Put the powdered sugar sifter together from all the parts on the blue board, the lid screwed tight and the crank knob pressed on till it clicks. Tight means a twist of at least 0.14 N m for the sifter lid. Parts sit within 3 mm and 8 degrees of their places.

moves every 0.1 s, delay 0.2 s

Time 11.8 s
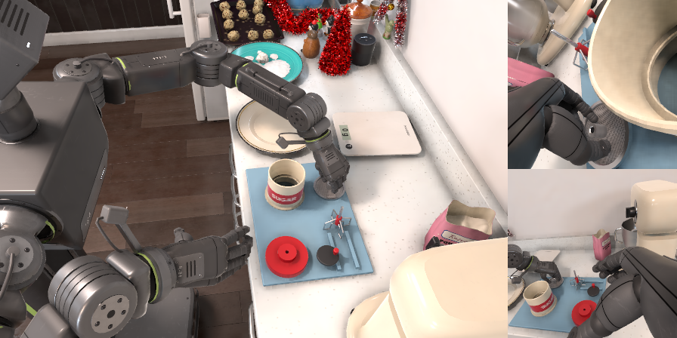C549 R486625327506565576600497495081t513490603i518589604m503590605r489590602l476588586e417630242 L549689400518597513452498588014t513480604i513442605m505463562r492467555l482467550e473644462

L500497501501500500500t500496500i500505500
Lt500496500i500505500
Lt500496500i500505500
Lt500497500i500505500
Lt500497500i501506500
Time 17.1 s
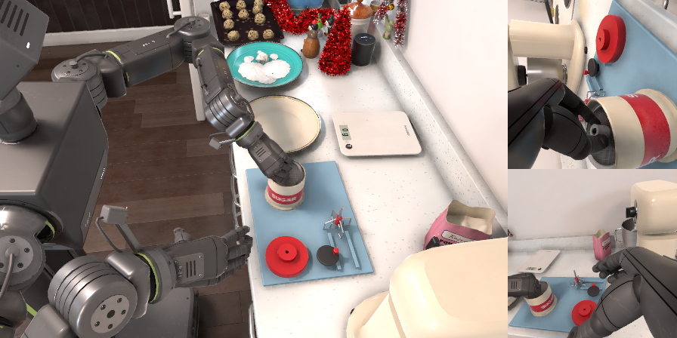C549 R486625327506565576600497495081t513490603i518589604m503590605r489590602l476588586e417631242 L520672394558578524464498593004t512473604i513451605m506463555r491465549l482465544e464637476

L501506501496500509500
L501506502496500510500
L502506502495500511500
L502506502495500511500
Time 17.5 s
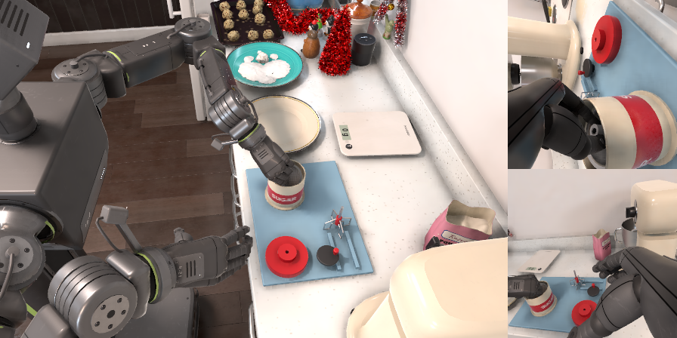C549 R486625327506565576600497495081t513490603i518589604m503590605r489590602l476588586e417631242 L520675394552582522465497593004t512473604i513451605m506463555r491465549l482465544e464637476

L502506502495500511500
L502506502495500511500t502493498
L502506501495500511500
L502506501496500511500
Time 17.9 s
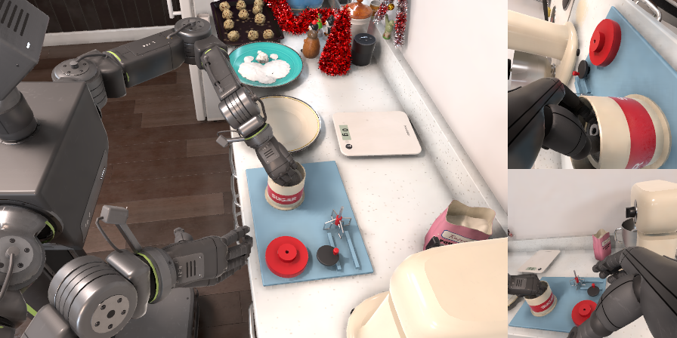C549 R486625327506565576600497495081t513490603i518589604m503590605r489590602l476588586e417631242 L520677395542589518465498594004t512473604i513450605m506463555r491465549l482465544e464637476

L502506501496500512500
L502506502496500512500
L502506502495500511500e502499498
L501506502496500509500
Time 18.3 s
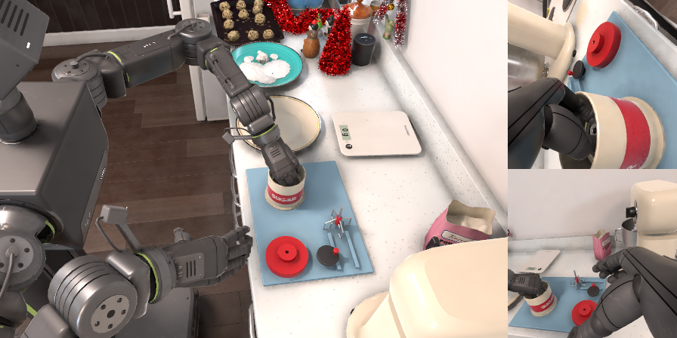C549 R486625327506565576600497495081t513490603i518589604m503590605r489590602l476588586e417631242 L521679395530594514465497594004t513473604i513450605m506463555r491465549l482465544e465638475

L500505501497500506500
hold
hold
hold
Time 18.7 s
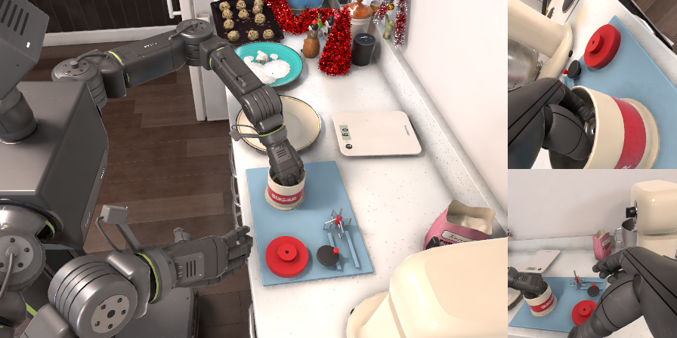C549 R486625327506565576600497495081t513490603i518589604m503590605r489590602l476588586e417630242 L521681395521597510465498594004t513473604i513451605m506463555r491465549l482465544e465638475

hold
Lt500496499i500503499
L499499501t500499500i500499500
L499498501t500501500
L499495501t500502500i500499500
L499488500t501502500i500498500
L499481500t500503500i499497500
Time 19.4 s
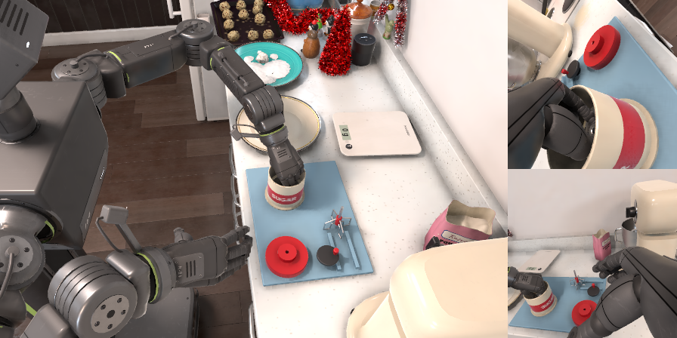C549 R486625327506565576600497495081t513490603i518589604m503590605r489590602l476588586e417630242 L521681395521597510465498594005t513474605i513449605m506463555r491465549l482465544e465638475

L501473499499499501500t500502500i499496500m500500501r500500501l500500501
L504467498498497502500t500501500i500497500m500500504r500501504
L513466494495491506500l501502503
L523467488492485509500m500500503r500500503l501502503
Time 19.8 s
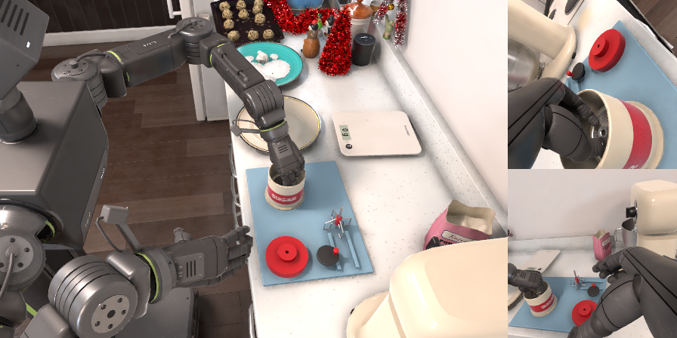C549 R486625327506565576600497495081t513490603i518589604m503590605r489590602l476588586e417630242 L522676395520597510465498594010t513477605i513446605m506463555r491465549l481465545e465635474

L537473481487478514500m500499503r500500503l500500502
L547480475484473518500m500500502r500500502l500500501
L555488471482469520500r500500502l500500501e530499455
L557496469481468521500m499500502l501501502e529501449
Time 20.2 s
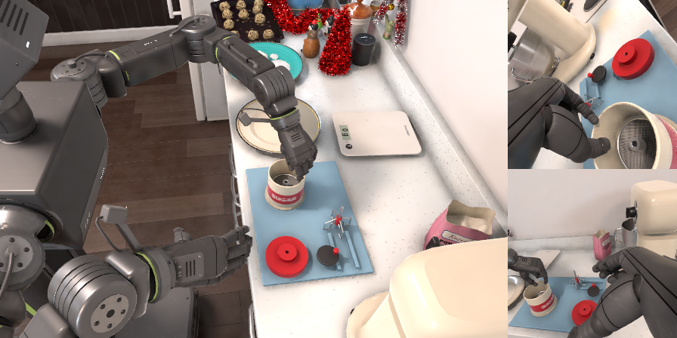C549 R486625327506565576600497495081t513490603i518589604m503590605r489590602l476588586e417630242 L529666391508600503450502587011t513477605i513444605m506463560r491466554l482466548e471632467

L553503471483470518500r500500501l500500501
L545508475485474515500l500500501
L532510481490481510500m500500501
L520510488493487506500
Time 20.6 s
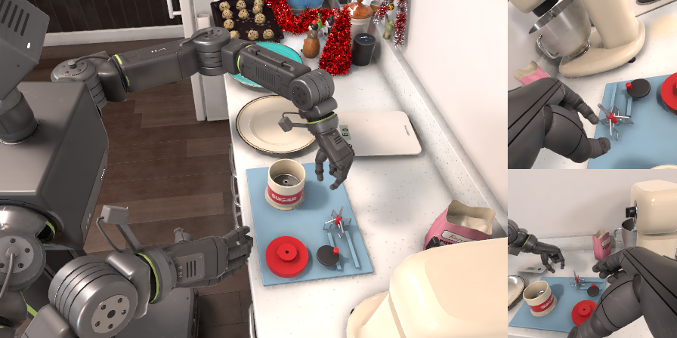C549 R486625327506565576600497495081t513490603i518589604m503590605r489590602l476588586e417630242 L546665380488598484425501566011t513477605i513444606m505463562r491466555l482467549e480633451

L510507494
hold
hold
hold
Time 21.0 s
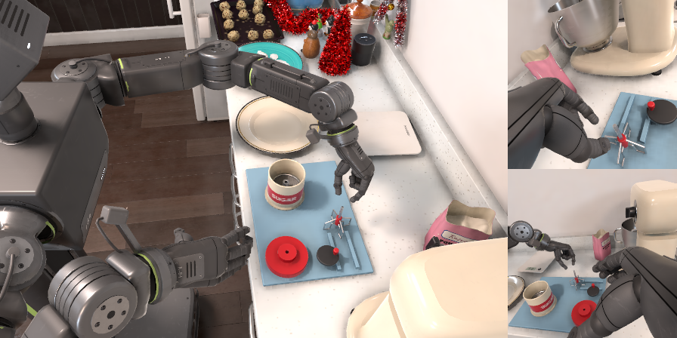C549 R486625327506565576600497495081t513490603i518589604m503590605r489590602l476588586e417630242 L552667376483595474416500555011t513477605i513444606m505463562r491466555l482467550e482635446

L499500500500500500500
hold
hold
L498503500t500502500i500497500
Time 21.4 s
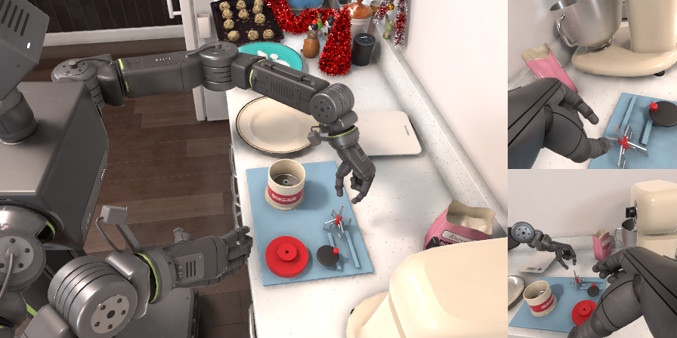C549 R486625327506565576600497495081t513490603i518589604m503590605r489590602l476588586e417630242 L553668376483595474416500554011t513477605i513444606m505463562r491466555l482467550e482635446

L497507499
L495515497t500502500
L494520495
L494524494
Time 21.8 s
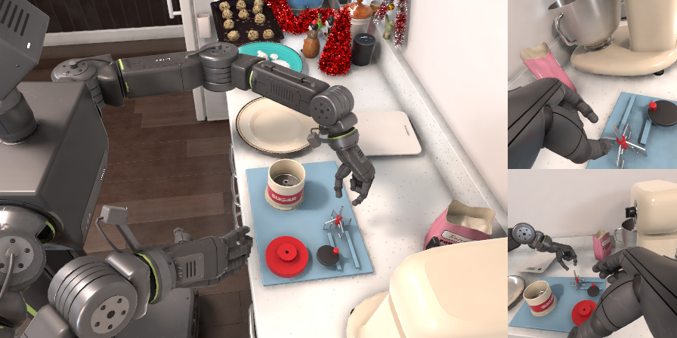C549 R486625327506565576600497495081t513490603i518589604m503590605r489590602l476588586e417630242 L552669375483595474416500554014t513479605i513442606m505463562r491466555l482467550e482635445

L494524494
L494524494
L495521495
L495516496
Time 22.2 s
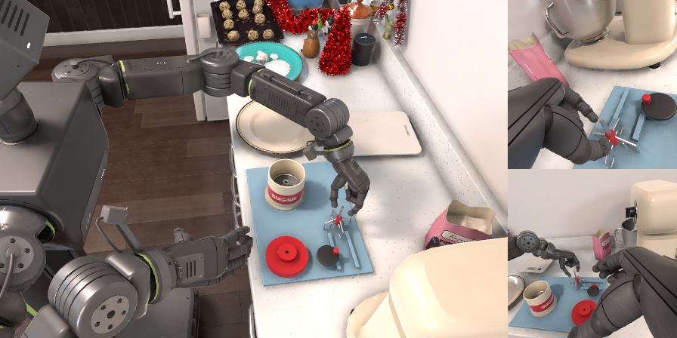C549 R486625327506565576600497495081t513490603i518589604m503590605r489590602l476588586e417630242 L551677373483595474416500554015t513479605i513441606m505463562r491466555l482467550e481640445

L496511498
hold
hold
hold
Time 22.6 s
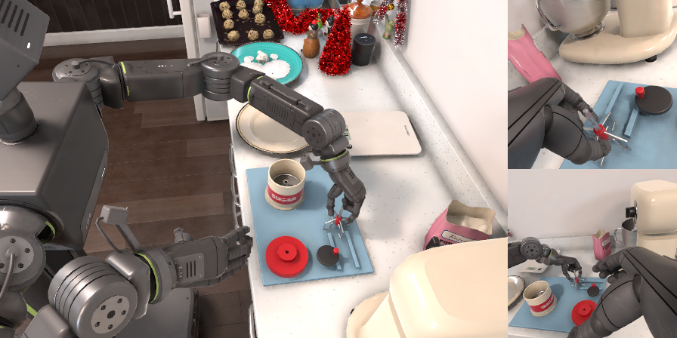C549 R486625327506565576600497495081t513490603i518589604m503590605r489590602l476588586e417630242 L550682372483595474416500554015t513479605i513441606m505463562r491466555l482467550e481642445

L499500501
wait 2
L499500500t500494500i500505500
hold
Li500506500
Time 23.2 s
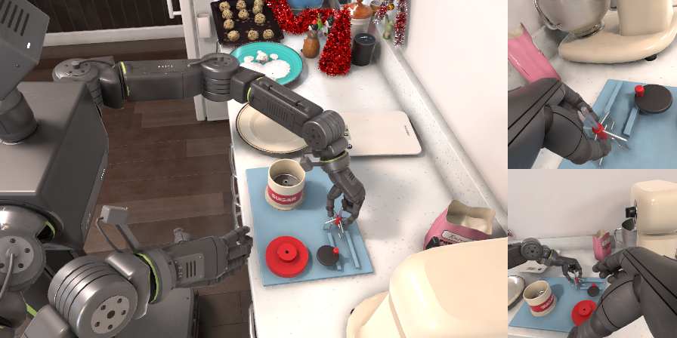C549 R486625327506565576600497495081t513490603i518589604m503590605r489590602l476588586e417630242 L550682372483595474416500554013t513478605i513442606m505463562r491466555l482467550e481642445

Lt500495500i500506500
Lt500495500i500506500
Lt500495500i501506500
Lt500497499i500504499
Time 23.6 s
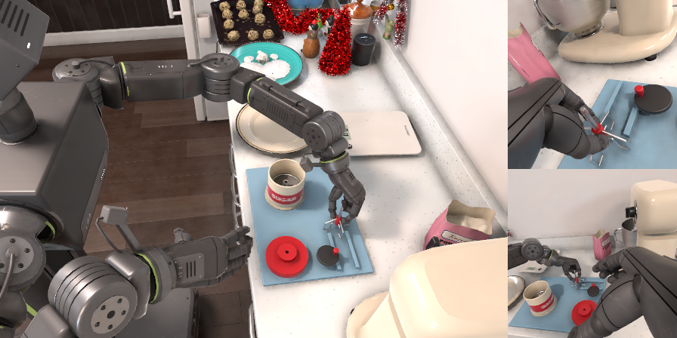C549 R486625327506565576600497495081t513490603i518589604m503590605r489590602l476588586e417630242 L550682372483595474416500554004t513472605i513449606m505463562r491466555l482467550e481642445

L499500501t500493497i501508497m500500498r500500499l501500499
Lt501491497i502510496m500500497r500500497l501500498
L498496501t501490497i502509497
L498490502t501489497i501510497m500500497l501500498e501491501
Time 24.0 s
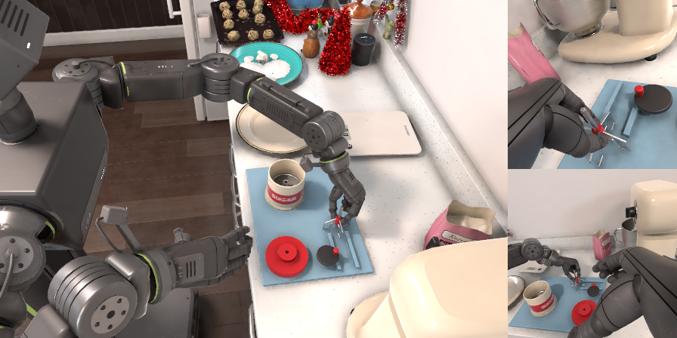C549 R486625327506565576600497495081t513490603i518589604m503590605r489590602l476588586e417630242 L550683372483595474416500554002t513472604i513451606m505463561r491466554l482467549e481642445

L495478504500498500500r500500498l500500498e500485506
L491466508500497500500m500500497r500500498
L482454514500494500500
L473446522500491500500t501490497m500500498r500500498l500499498
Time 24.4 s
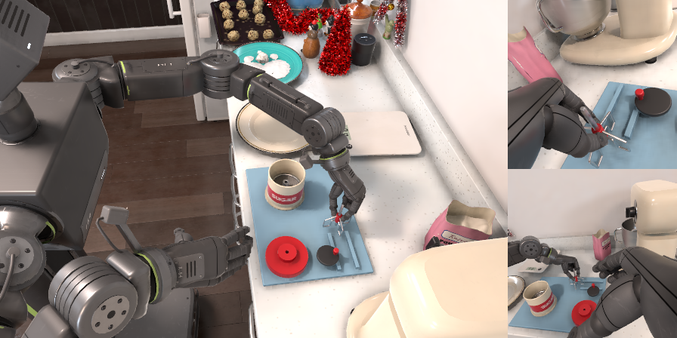C549 R486625327506565576600497495081t513490603i518589604m503590605r489590602l476588586e417631242 L549679372483595474416500554002t513471605i513451606m505463558r492466552l482467547e481640446

L462447531500488500500m500500498r500500498
L454452539499486500500
L448464543499485501500m500500498r500499498l500499498
L447477544500485501500e463484552
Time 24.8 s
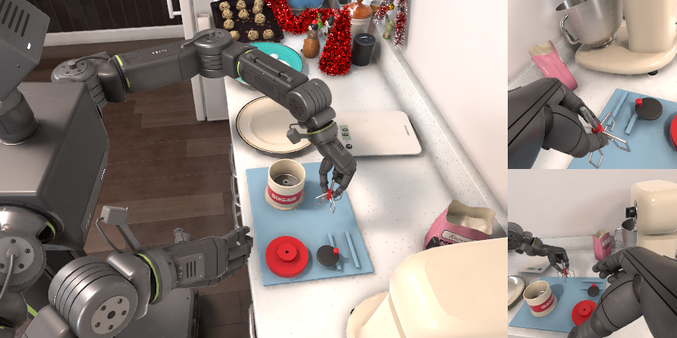C549 R486625327506565576600497495081t513490603i518589604m503590605r489590602l476588586e417631242 L540662380487595472410501543002t513471605i513451606m505463555r492466549l482466544e476631460

L452490539500487501500m500500498
L461501532500489501500
L473507522500493501500r500499499
L483509513
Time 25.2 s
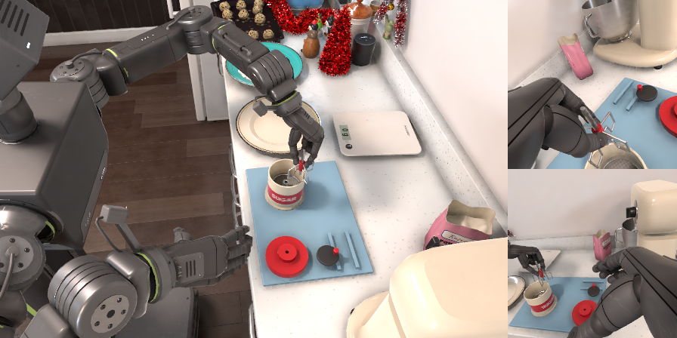C549 R486625327506565576600497495081t513490603i518589604m503590605r489590602l476588586e417631242 L525657392492595470404501529002t513471605i513451606m505462553r492465548l482465543e465627475

L491507507500498501500
hold
hold
hold
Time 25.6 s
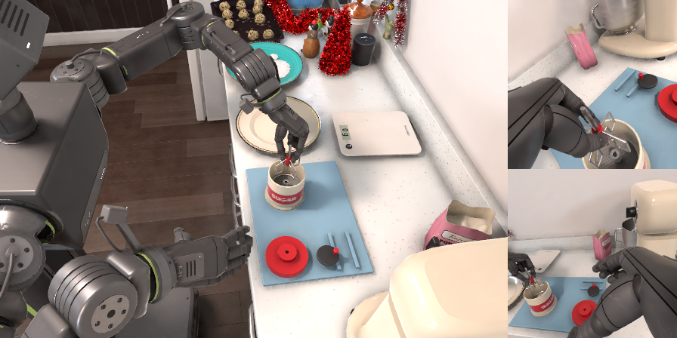C549 R486625327506565576600497495081t513490603i518589604m503590605r489590602l476588586e417631242 L521659396492595470403500526002t513471605i513451606m505462553r492464547l482465543e461628479

hold
L499500500
L500501500
L500502500
L500504500
L500506500
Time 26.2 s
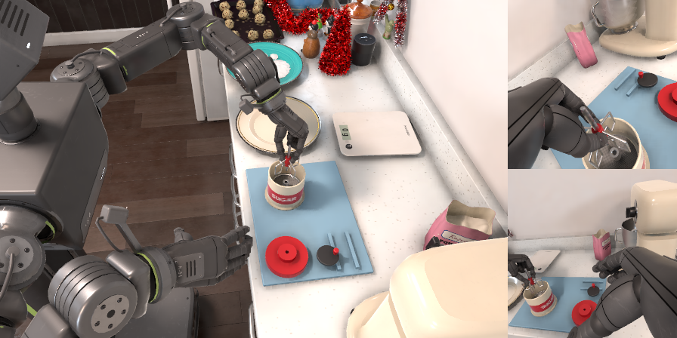C549 R486625327506565576600497495081t513490603i518589604m503590605r489590602l476588586e417631242 L521660396492595470403500525002t513471605i513451606m505462553r492464547l482465543e461628479

L499507501
L499507501
L499508501
L499508500
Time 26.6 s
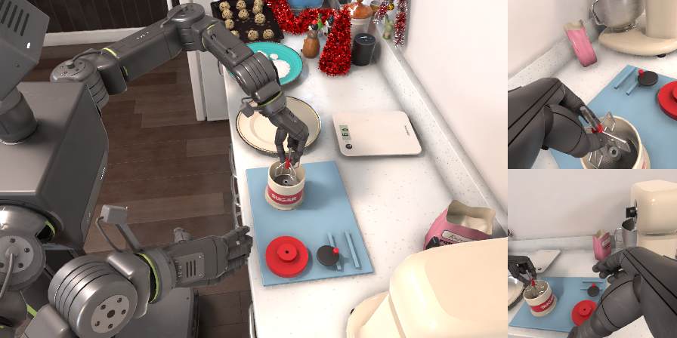C549 R486625327506565576600497495081t513490603i518589604m503590605r489590602l476588586e417631242 L522661396492595470403500525002t513471605i513451606m505462553r492464547l482465543e462629478

L499508500
L499507500
L499507501
L499507501
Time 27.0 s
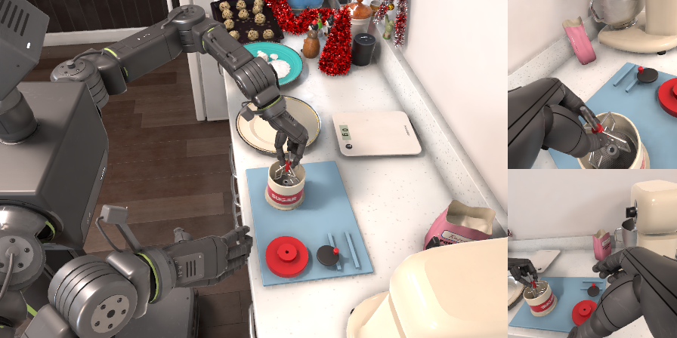C549 R486625327506565576600497495081t513490603i518589604m503590605r489590602l476588586e417631242 L522664396492595470403500525002t513471605i513451606m505462553r492464547l482465543e461630479

L499508501
L499508500
L499508500
L499507500
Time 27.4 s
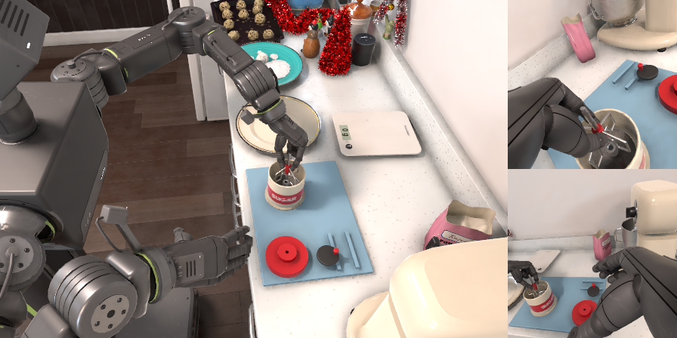C549 R486625327506565576600497495081t513490603i518589604m503590605r489590602l476588586e417631242 L522667396492595470403500525002t513471605i513451606m505462553r492464547l482465543e461632479

L498507500
L498507501
L498507501
L499508501
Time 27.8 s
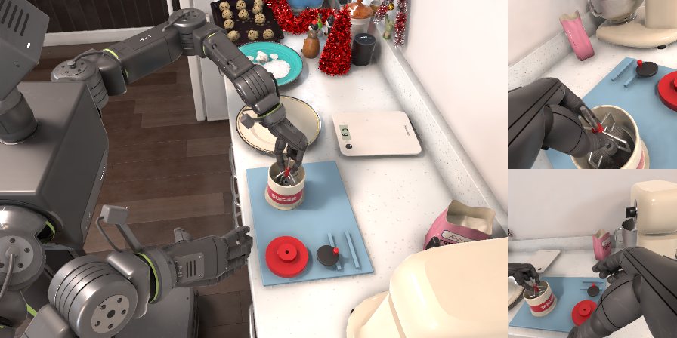C549 R486625327506565576600497495081t513490603i518589604m503590605r489590602l476588586e417631242 L522669396492595470403500525002t513471605i513451606m505462553r492464547l482465543e461633479

L499508500
L499508500
L499507500
L499507500
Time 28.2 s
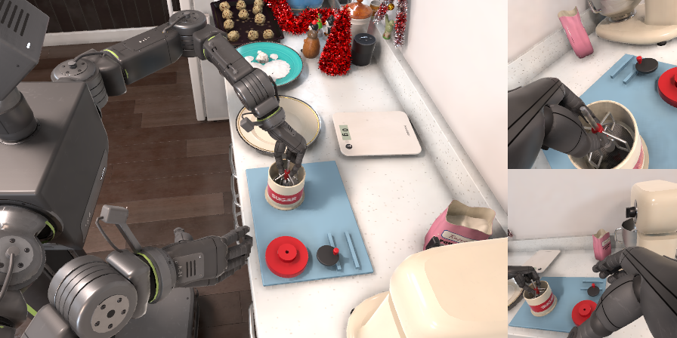C549 R486625327506565576600497495081t513490603i518589604m503590605r489590602l476588586e417631242 L522672396492595470403500525002t513471605i513451606m505462553r492464547l482465543e461634479

L499507501
L499507501
hold
hold
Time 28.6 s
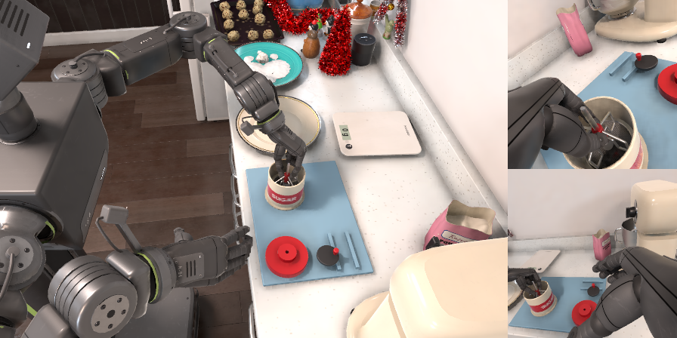C549 R486625327506565576600497495081t513490603i518589604m503590605r489590602l476588586e417631242 L522674396492595470403500525002t513471605i513451606m505462553r492464547l482465543e461635479

L499499500
hold
hold
hold
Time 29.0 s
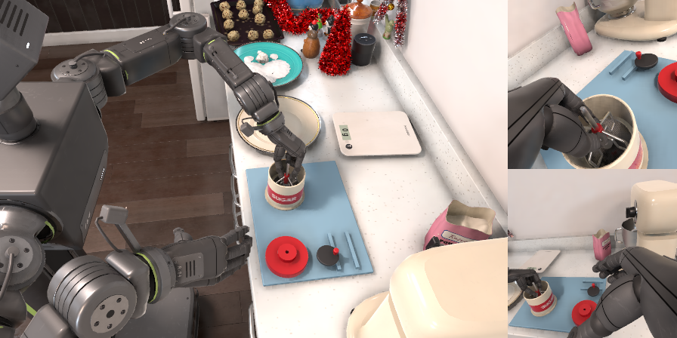C549 R486625327506565576600497495081t513490603i518589604m503590605r489590602l476588586e417631242 L522675396492595470403500525002t513471605i513451606m505462553r492464547l482465543e461635479

hold
hold
Lt502491498i502509497
L499498501t501496499i501504499
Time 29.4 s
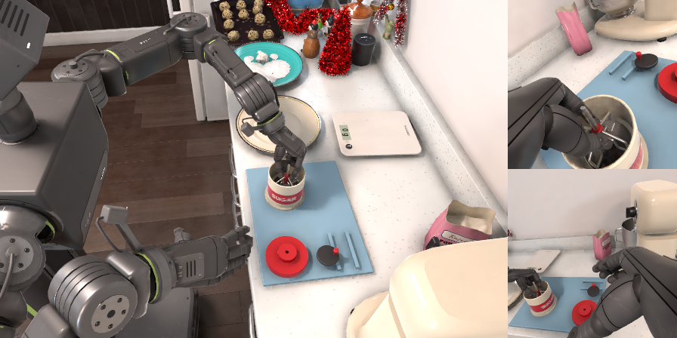C549 R486625327506565576600497495081t513490603i518589604m503590605r489590602l476588586e417631242 L522674396492595470403500525002t513471605i513451606m505462553r492464547l482465543e461635479

L499497501t500501500i500499500
L499494501
L499489500t500501500i500498500
L499483500t500502500i500498500
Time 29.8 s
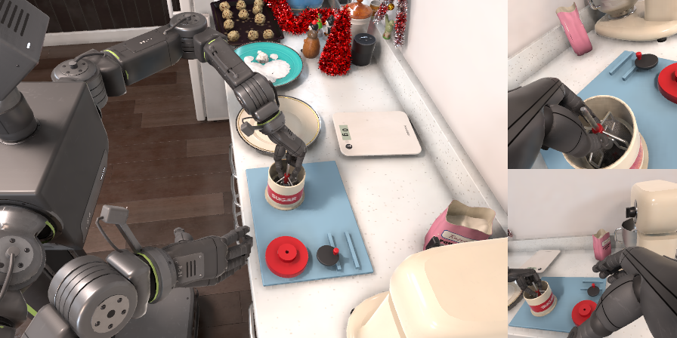C549 R486625327506565576600497495081t513490603i518589604m503590605r489590602l476588586e417631242 L522674396492595470403500525004t513473605i513449606m505462553r492464547l482465543e461635479

L498475499t500504500i499496500
L498470497501501500500t500506500i499494500m500500502r500500503l500501503
L498469489503503499500t500504499i499495499m500501506r500501503
L498474479505505498500m500501504r500500504l501502505
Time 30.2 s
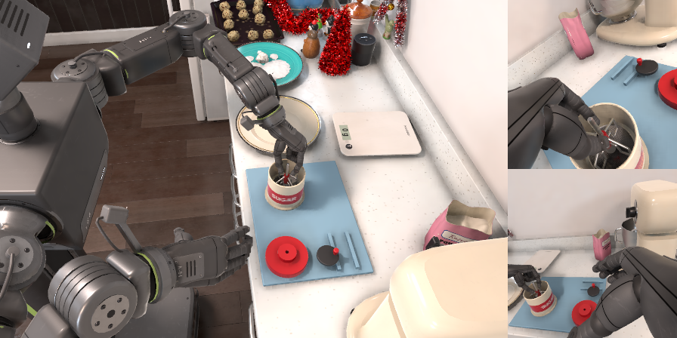C549 R486625327506565576600497495081t513490603i518589604m503590605r489590602l476588586e417631242 L522669396492595470403500525009t513476605i513446606m505463553r492464547l482465543e461633479

L498483463508507497500i500499500r500501504l500500503
L497493449511509496500m500501503r500500503l500500502e533486459
L496504438512511495500i500501500l500500501e537487448
L495512432513511494500t500500501r500500502l500500501
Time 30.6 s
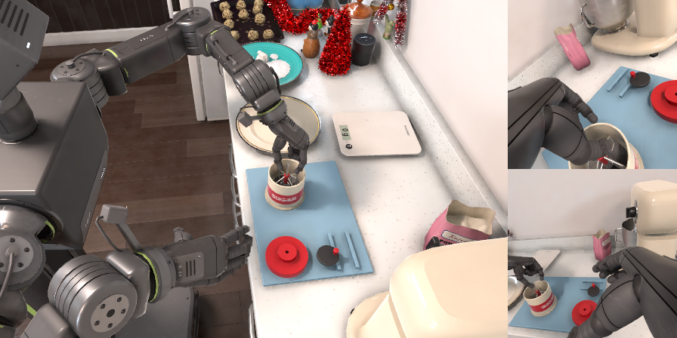C549 R486625327506565576600497495081t513490603i518589604m503590605r489590602l476588586e417631242 L521661389492597476405500530013t513479604i512442606m505464558r492465552l482467548e465629474

L495519431513511494500m500500502
L495524434512511494500l500500501
L495526442510510495500m500499501r500501501
L495526453508508496500m500499501
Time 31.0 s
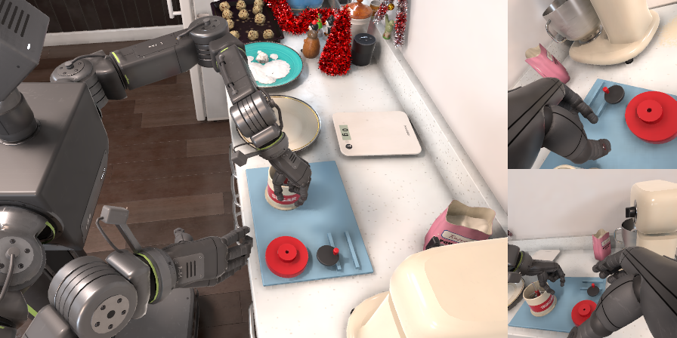C549 R486625327506565576600497495081t513490603i518589604m503590605r489590602l476588586e418631242 L520665368496599490409500542012t513479605i513443605m505465561r492465555l482467549e477626458

L496521468505505497500l501501501
L497516480503503498500
L498509490
L499504496
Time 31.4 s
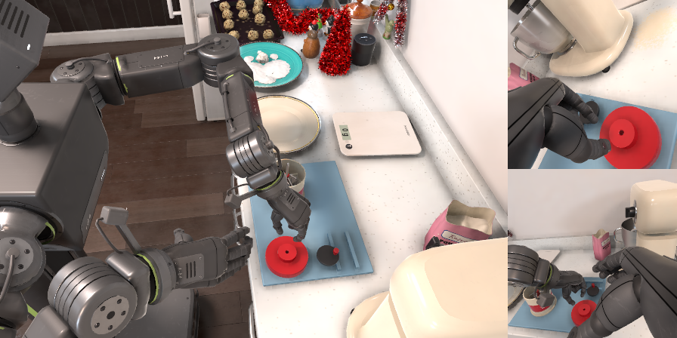C549 R486625327506565576600497495081t513490603i518589604m503590605r489590602l476588586e418631242 L519674353499600500413499549012t513479605i513443605m505464562r492466556l482467550e483628440

hold
hold
hold
L499503501t500505500i500495500
L499507501500500499500t500510500i500490500
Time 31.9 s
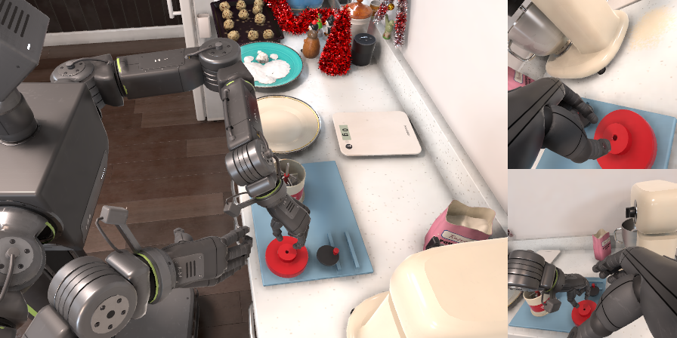C549 R486625327506565576600497495081t513490603i518589604m503590605r489590602l476588586e418631242 L519675352500600500413500550012t513479605i513443605m505464562r492466556l482468550e483629439

L500514501t500511500i500489500
L500519501e501509499
L500522501e500509499
L499522501
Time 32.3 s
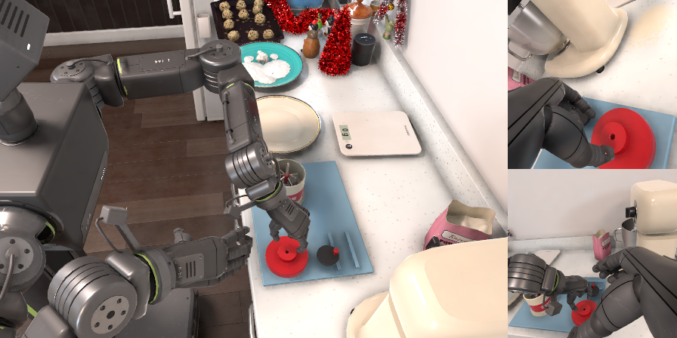C549 R486625327506565576600497495081t513490603i518589604m503590605r489590602l476588586e418631242 L520678352500600500413500550028t512489605i513432605m505464562r492466556l482468550e483631438

L499518501
L499513501
L499507501
hold
